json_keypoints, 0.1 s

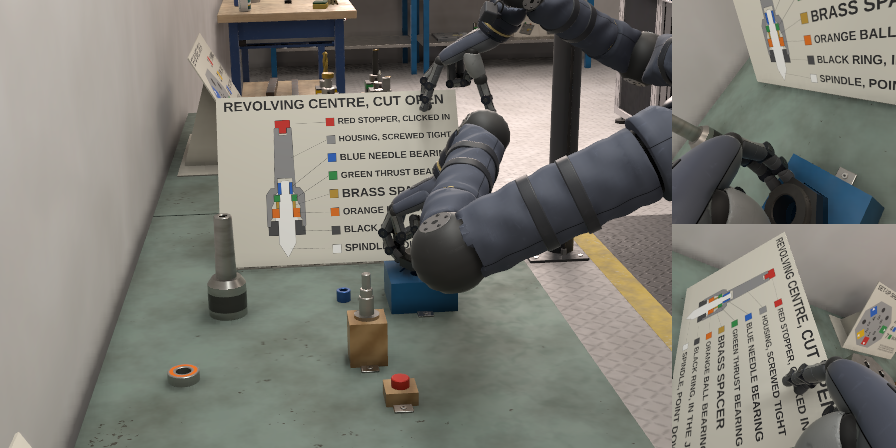R 559 -192 252, 0 0 -100, 100 0 0, 96, tips 15 -12 123, 24 105 124, 6 106 125, -10 40 66, -22 39 60. L 513 60 76, -1 0 -100, -100 -6 1, 50, tips 14 -13 124, 24 -78 125, 7 -78 126, -10 -43 56, -22 -42 51. Base. Camera -118 1423 609, 47 -83 -31, -87 -49 -3
{"right": {"points": [558.8, -192.5, 371.9, 500.7, -192.5, 251.9, 616.7, -192.5, 251.9], "thumb": [15.1, -12.3, 123.0], "index": [23.9, 105.4, 124.4], "middle": [5.9, 106.3, 125.3], "ring": [-9.8, 39.7, 65.7], "little": [-21.6, 38.6, 59.8]}, "left": {"points": [514.2, 59.9, 195.7, 478.6, 58.3, 75.9, 548.4, 62.4, 75.5], "thumb": [14.2, -12.7, 124.3], "index": [24.1, -77.7, 125.1], "middle": [6.6, -77.7, 125.6], "ring": [-9.9, -42.9, 55.9], "little": [-21.9, -42.0, 50.8]}, "base": [0.0, 0.0, 0.000]}

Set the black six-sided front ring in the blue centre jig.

{"right": {"points": [558.7, -192.3, 371.9, 500.7, -192.3, 251.9, 616.7, -192.3, 251.8], "thumb": [14.9, -12.0, 123.1], "index": [24.0, 105.4, 124.3], "middle": [6.0, 106.3, 125.3], "ring": [-9.9, 39.7, 65.7], "little": [-21.3, 38.3, 60.4]}, "left": {"points": [514.5, 58.9, 190.1, 486.0, 58.6, 70.3, 541.2, 62.2, 69.9], "thumb": [15.7, -30.8, 122.2], "index": [22.7, -70.3, 124.1], "middle": [6.2, -67.0, 122.6], "ring": [-10.3, -42.3, 56.1], "little": [-21.3, -41.6, 51.1]}}
